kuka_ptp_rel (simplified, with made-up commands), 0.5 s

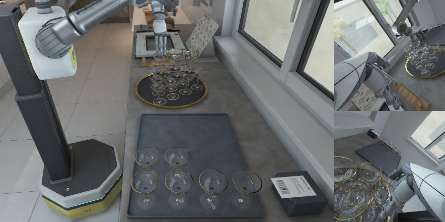R joints 117 30 -114 74 -63 103 -22, 590 -80 254, 0 0 -100, -28 -96 0, 104, tips 9 -10 133, 24 108 136, 6 112 135, -11 113 132. L joints 10 95 19 127 110 -54 4, 517 348 384, 23 -21 -95, -71 63 -31, 104, tips 9 10 133, 25 -112 135, 6 -113 135, -11 -113 131. Torso joints 683. Base. Camera 227 -1237 704, 26 77 -58, 95 -32 0

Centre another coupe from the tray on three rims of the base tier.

R: PTP_REL {A1 0.45, A2 0.19, A3 0.19, A4 -0.36, A5 0.11, A6 0.67, A7 -0.48}
